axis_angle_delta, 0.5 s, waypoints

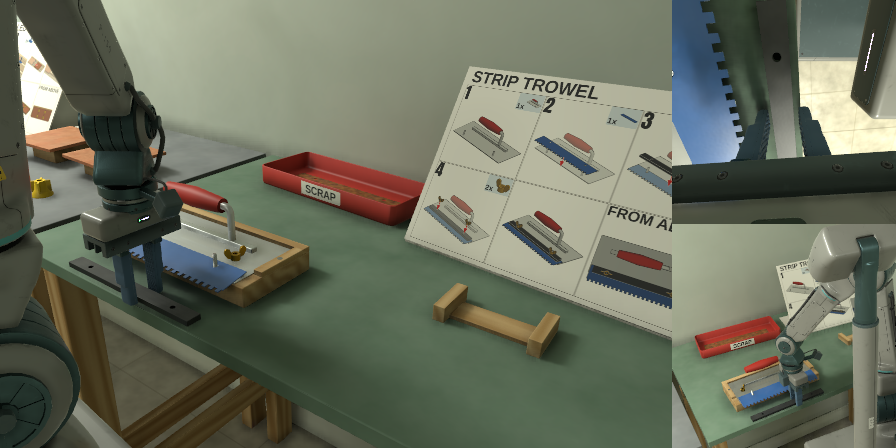R 294 184 14, 0 0 -100, -100 -9 0, 29. Base. Camera -32 -436 396, 69 60 -40, 66 -75 1

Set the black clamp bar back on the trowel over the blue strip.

position: 0.1 0.0 0.0; rotation: 0.42 -0.61 0.67 0.3; gripper: 1.1
base: 0.0 0.0 0.1
